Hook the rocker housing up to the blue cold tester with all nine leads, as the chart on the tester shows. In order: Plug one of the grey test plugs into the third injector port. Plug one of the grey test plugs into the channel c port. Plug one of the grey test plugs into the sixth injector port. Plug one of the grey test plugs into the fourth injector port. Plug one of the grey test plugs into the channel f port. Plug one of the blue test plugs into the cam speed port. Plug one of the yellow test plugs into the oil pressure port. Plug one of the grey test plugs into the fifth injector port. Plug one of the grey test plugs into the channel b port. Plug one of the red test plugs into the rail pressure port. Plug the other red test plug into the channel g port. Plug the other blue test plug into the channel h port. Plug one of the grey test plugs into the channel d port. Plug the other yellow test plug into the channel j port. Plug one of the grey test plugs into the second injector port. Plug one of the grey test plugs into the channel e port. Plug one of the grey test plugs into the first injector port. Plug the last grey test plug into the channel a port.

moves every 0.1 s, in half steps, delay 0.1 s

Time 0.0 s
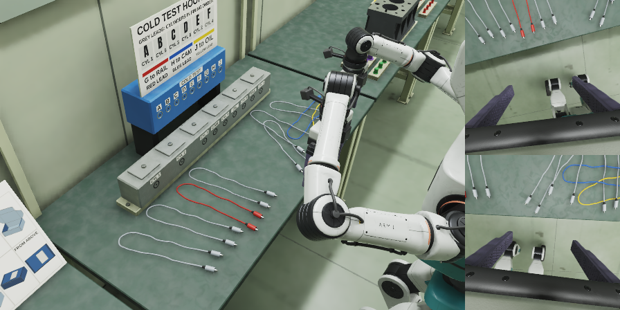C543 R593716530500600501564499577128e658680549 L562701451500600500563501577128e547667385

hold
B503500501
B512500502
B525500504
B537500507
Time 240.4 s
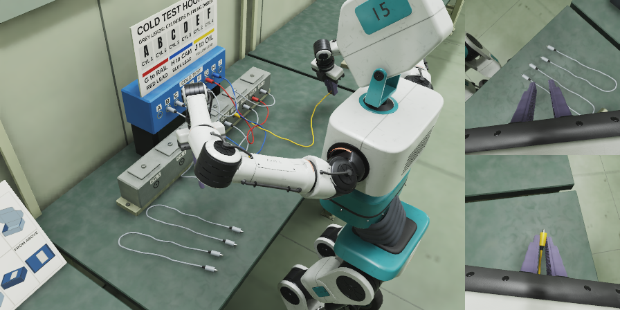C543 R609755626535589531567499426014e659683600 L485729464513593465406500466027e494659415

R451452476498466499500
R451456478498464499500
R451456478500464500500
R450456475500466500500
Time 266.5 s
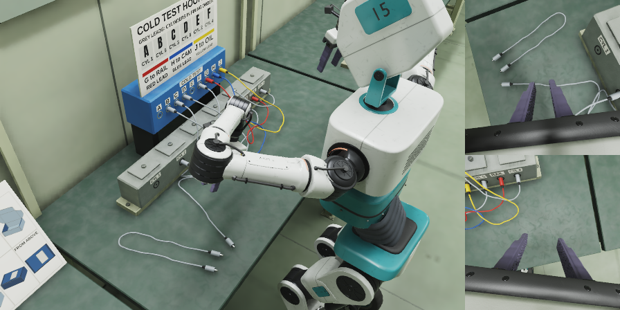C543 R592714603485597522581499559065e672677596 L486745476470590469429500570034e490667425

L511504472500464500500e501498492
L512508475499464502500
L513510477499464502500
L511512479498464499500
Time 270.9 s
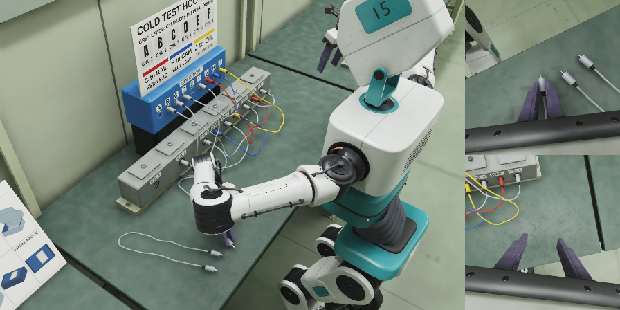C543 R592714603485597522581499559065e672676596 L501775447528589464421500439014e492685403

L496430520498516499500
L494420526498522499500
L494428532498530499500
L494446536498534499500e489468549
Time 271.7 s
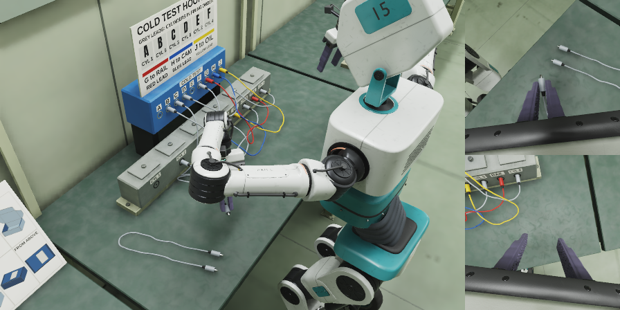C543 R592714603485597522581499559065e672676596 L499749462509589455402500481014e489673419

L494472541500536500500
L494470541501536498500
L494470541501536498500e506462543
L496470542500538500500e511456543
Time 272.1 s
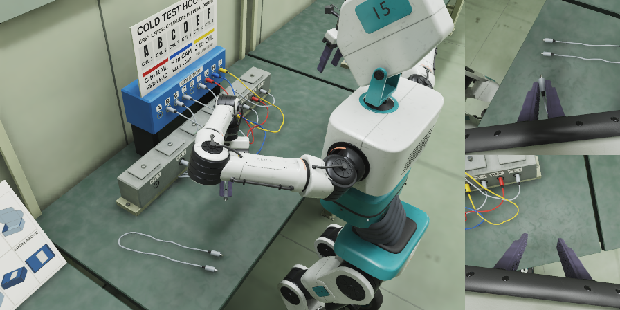C543 R592714603485597522581499559065e672676596 L498744470498589454400501505014e489670427

L496470542500538500500e512462539
L494470541502536501500e515458536
L494470543502536501500e514462534
L494470543500536500500e511476530
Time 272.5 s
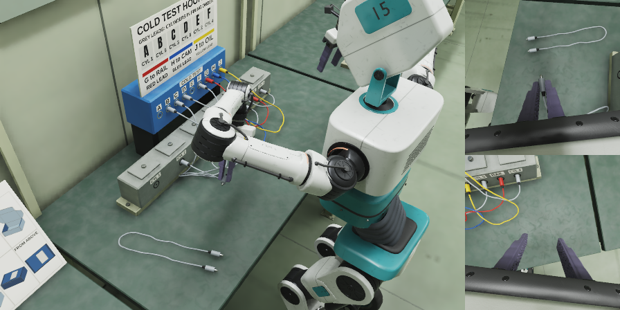C543 R592714603485597522581499559065e672676596 L497737479485589456406500533014e491660436

L494470543500536500500e510484528
L495472545500536500500e517474526
L496474548500536500500e521464528
L496476548500536500500e517474526
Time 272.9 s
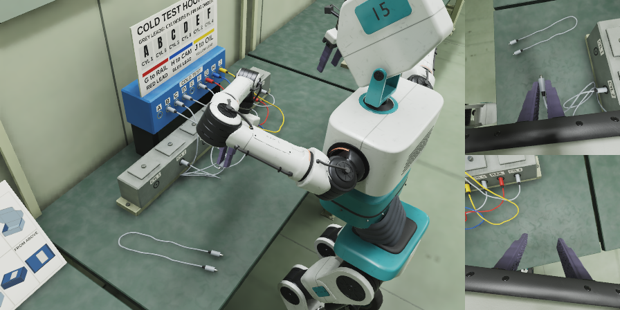C543 R592714603485597522581499559065e672676596 L496730491472589463421500561014e496653444

L496480552502538501500e512486524
L495484554502538501500e509492525
L493484555500536500500
L490486556500536500500
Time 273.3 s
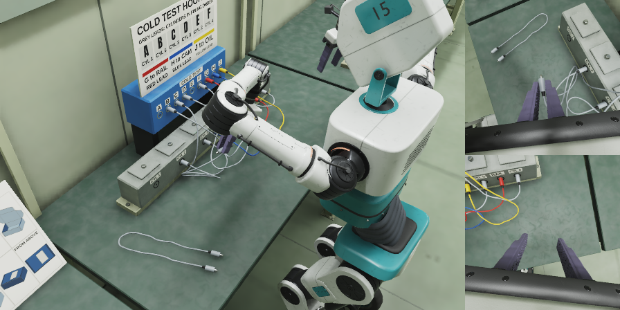C543 R592714603485597522581499559065e672676596 L495726501464589471438500579014e498651448

L490486556502538501500
L493484555502538501500
L495484556500536500500
L494486558500536500500
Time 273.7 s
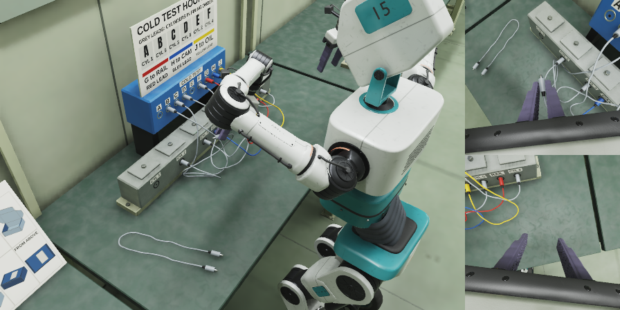C543 R592714603485597522581499559065e672676596 L493723513457589483463500593014e499650453

L494486558502536501500
L495484554502538501500
L495484554500538500500
L495484556500536500500
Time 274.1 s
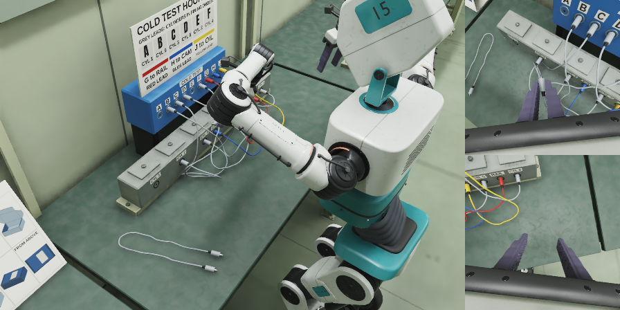C543 R592714603485597522581499559065e672676596 L492719527454589497494500600014e500651457

L496484557502536501500
L496484557502536501500
L496484557500538500500
L496486559500538500500
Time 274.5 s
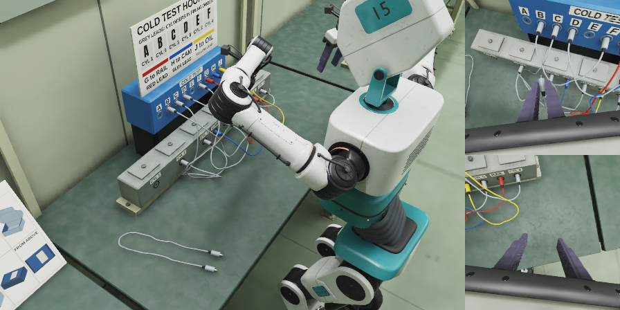C543 R592714603485597522581499559065e672676596 L492716538454589508518500598014e501651460

L490492563502536501500
L481500568502534501500
L471514572500530500500
L461528575500524500500
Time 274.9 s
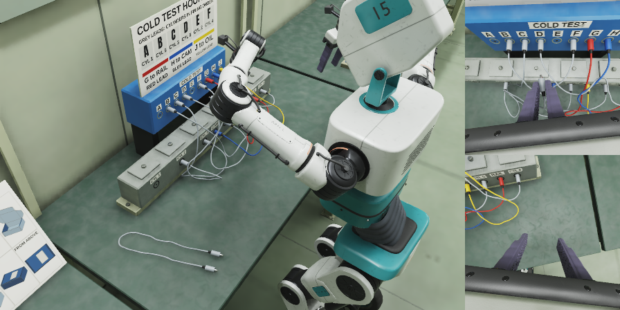C543 R592714603485597522581499559065e672676596 L489715553458589520544500590014e501654464

L451534573502518501500
L448532565504514501500
L455522547
L465512527
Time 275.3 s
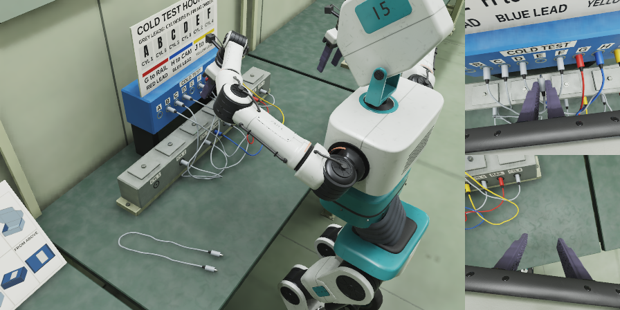C543 R592714603485597522581499559065e672676596 L478722568462589525555500583014e503662474

L480504511
L492502503500500500500
hold
hold
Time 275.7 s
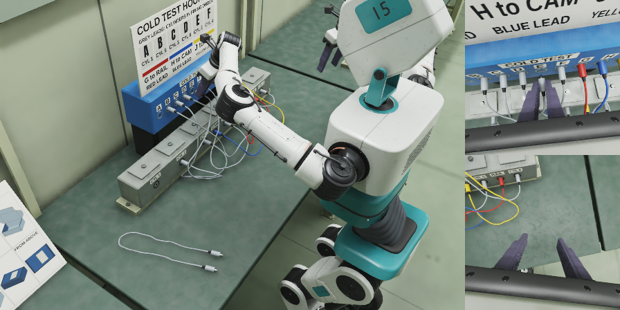C543 R592714603485597522581499559065e672676596 L475723570462589526556500583014e504665477

L498502506498500499500
L492502510497500497500
L492502510
L493500508
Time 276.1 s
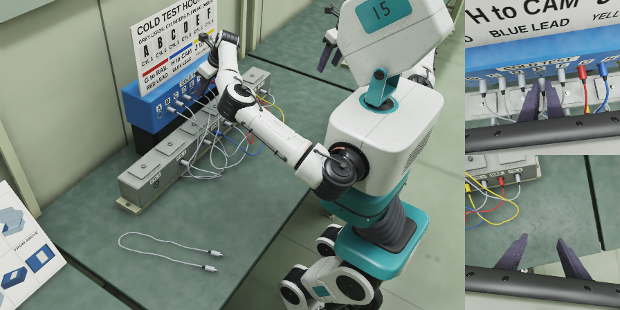C543 R592714603485597522581499559065e672676596 L474723571463590524555500583014e505666479

L493500506
L494500504
L494500504
L493500506
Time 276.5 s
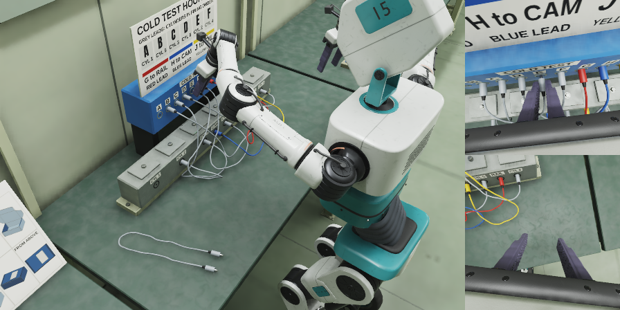C543 R592714603485597522581499559065e672676596 L472723572463590524555500583014e506667481

L493500506
L493500506
L493500506
hold
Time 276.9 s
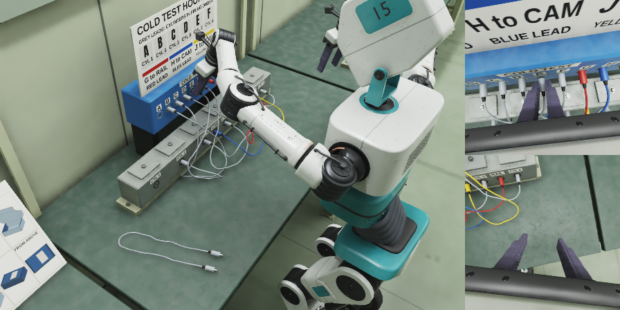C543 R593714603485597522581499559065e672676596 L472723573463590524555500583014e507667482

hold
L491500507
L488500508
L487500510
L487500512
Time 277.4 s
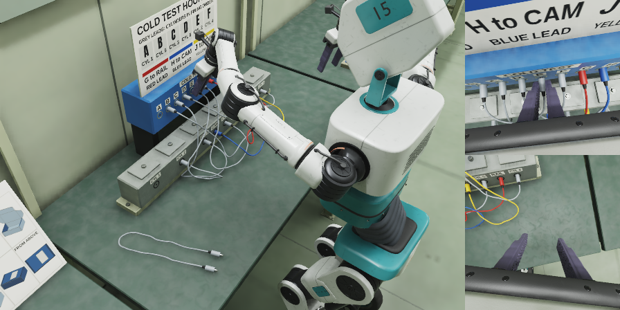C543 R593714603485597522581499559065e672676596 L472723573464590523555501583014e508668482

L487500512
hold
L490502509
hold
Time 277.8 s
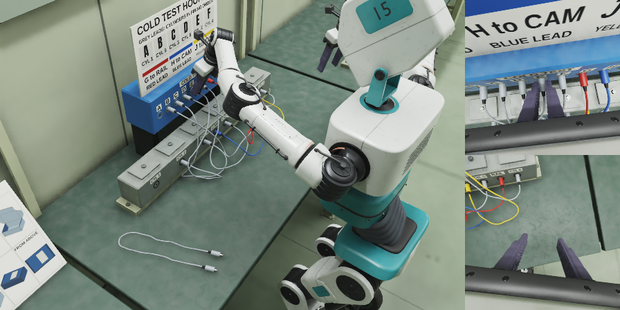C543 R593714603485596522581499559065e672676596 L471723573464590523555501583014e508668484

L493500506
L499500504
L502500501
L504500500
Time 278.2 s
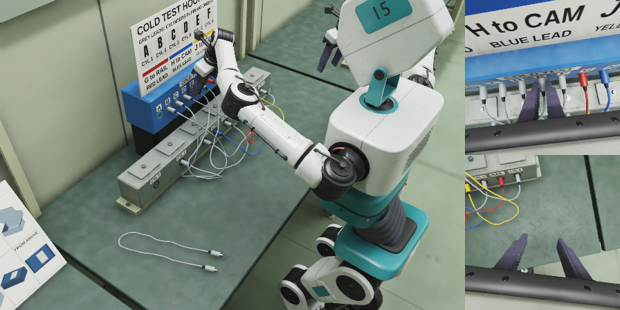C543 R592714603485597522581499559065e672676596 L471723573463590524555501583014e508668483

hold
L504500500
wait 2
L505500498501500498514
L505500498499500497513
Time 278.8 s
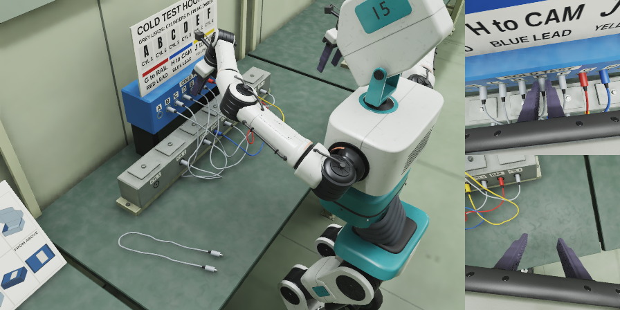C543 R592714603485597522581499559065e672676596 L471723573463589525555500583014e507667481

L505500498498500499500
hold
hold
L498500499
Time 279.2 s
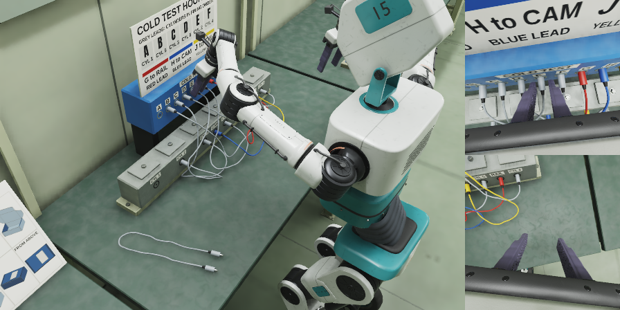C543 R593714603485597522581499559065e672676596 L472723573463589524555500583027e507667482

hold
hold
hold
L509480495
L519458486
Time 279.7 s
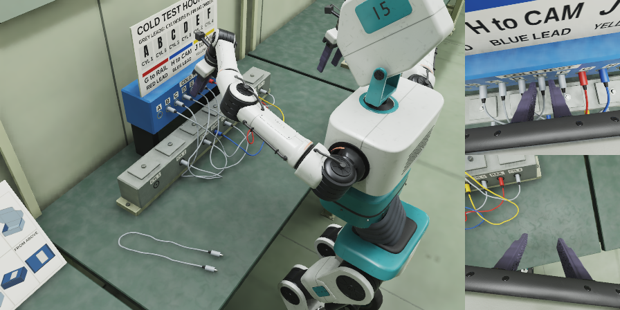C543 R592714603485597522581499559065e672676596 L471723573463590524555500583027e507667482

L526444467500494500500
L529444449500490500500
L527462429500484500500
L524482415499478497504
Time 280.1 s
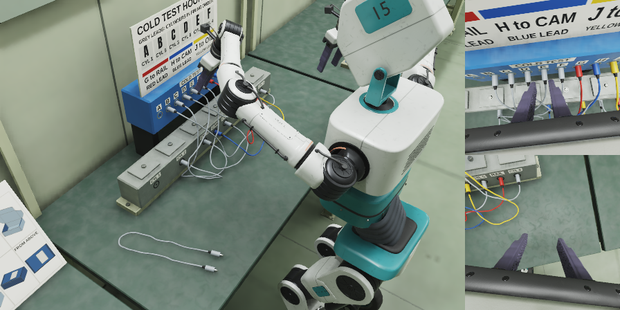C543 R592714603485597521581499559065e672676596 L477713567462589523552500585027e505660475

L520494409499476497500
L518496408499474497500
L516500407498472499497
L515504409496470499500
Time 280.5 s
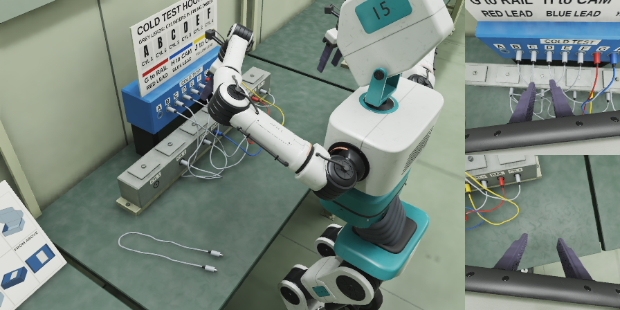C543 R592714603485597521581499559065e672676596 L481710547459589517537499593031e500654461

L509510419497466497500
L502514430499464497500
L499516439498462499500e500492478
L499518444498462499500
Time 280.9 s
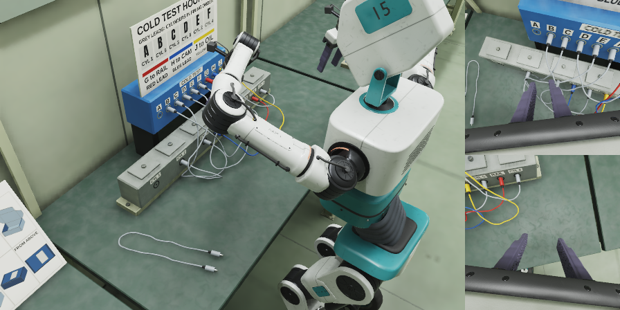C543 R592714603485597521581499559065e672676596 L483711530456590506513499599028e497653451

L498518445498464499500
L498518447501464498500
L499518448501464498504
L501518449498464499500
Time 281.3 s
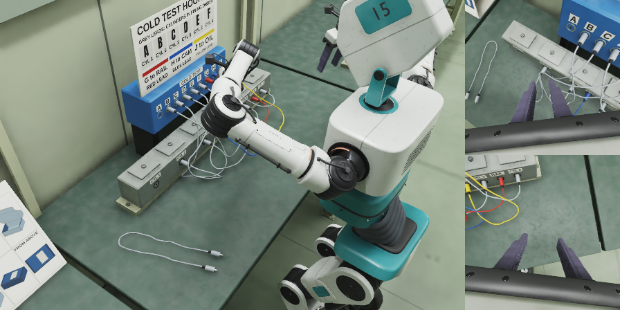C543 R592714603485597522581499559065e672676596 L483715518457590494485499599028e497652447

L501516449498464499500
L501516449500464500500
L501516449500464500497
L502518447498464499500
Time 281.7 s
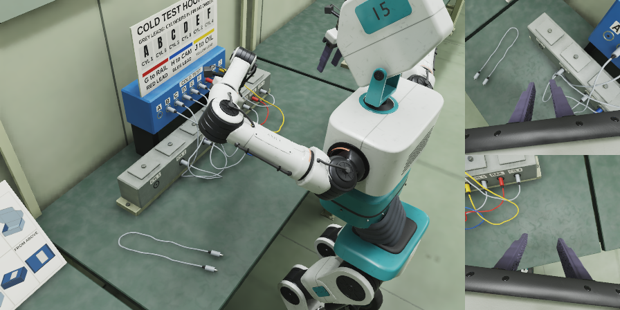C543 R592714603485597522581499559065e672676596 L483719506460590483458499591032e495653443

L504518448499464497500e496502479
L504518448501464498503e502492475
L502516447500464500500e506486474
L503516450500464500500e502494475
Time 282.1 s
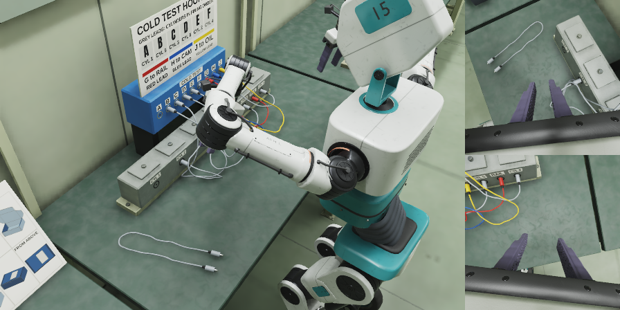C543 R592714603485597522581499559065e672676596 L483723495467590473435499576029e495653438

L503516450500466500500e496504473
L501518449500466500500e495510470
L501518449501464498495e495512470
L503516450499464497496
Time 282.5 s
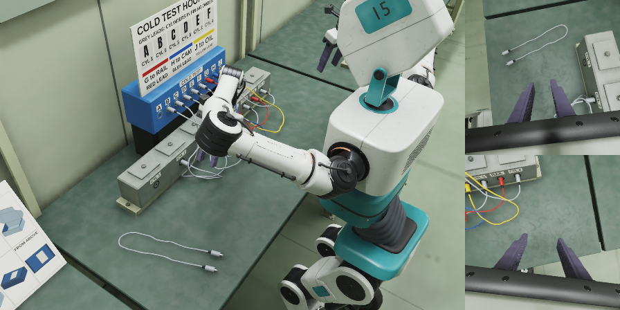C543 R592714603485597522581499559065e672676596 L483727483476590465417499556035e494654432

L503516450498464499500
L503518450500464500506
L502518453500464500500
L500518457500464500500
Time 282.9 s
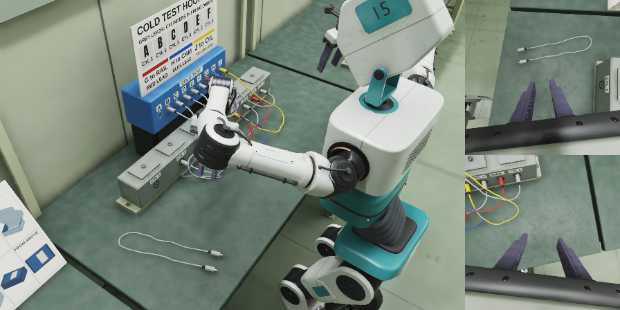C543 R592714603485597522581499559065e672676596 L484730472487591460405500530031e493657424

L501520461500464500500
L501522466500464500500
L500522472498466499500
L499522476498466499500
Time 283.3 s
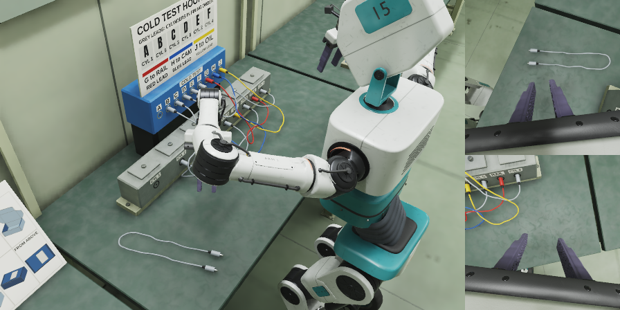C543 R592714603485597522581499559065e672676596 L484736462500591458400500500031e493662416

L499522476500464500500e501510481
L499522476500464500500
L500522478500464500500
L500524478500464500500
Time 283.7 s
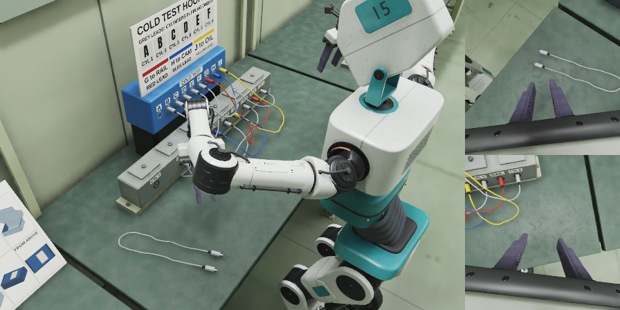C543 R592714603485597522581499559065e672676596 L484740457511591459403500476031e493664413

L500524478500466500500
L501522477500466500500
L500522478500464500500
L498522478500464500500
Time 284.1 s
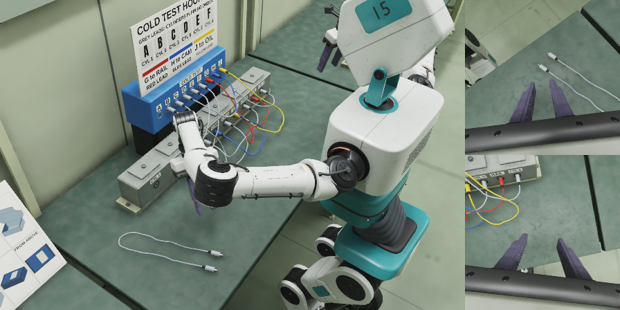C543 R592714603485597522581499559065e672676596 L484745452521590463413500450031e493668407

L500522478500464500500
L500524478499464502504e509528467
L500524478499466502500
L500522478500466500500
